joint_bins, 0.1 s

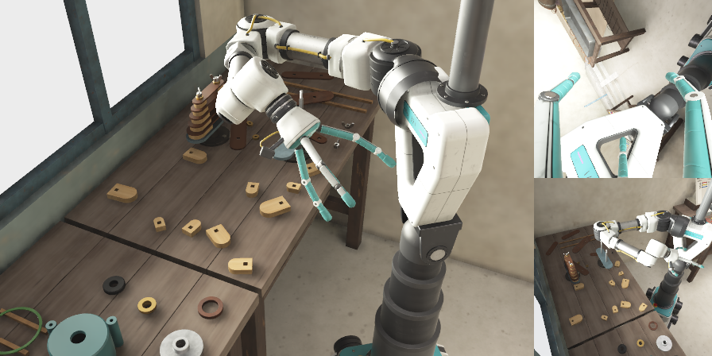R joints 84 53 -83 133 -45 62 -11, 186 35 325, -54 63 -56, -37 -77 -51, 175, tips 0 -96 200, 83 48 200, -83 48 200. Torso joints 356. Base. Camera 481 841 1051, -12 -77 -63, -98 17 -3

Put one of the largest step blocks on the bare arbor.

133 136 131 130 114 145 128 255 128 128 128 128 128 128 128 128 128 128 128 128 128
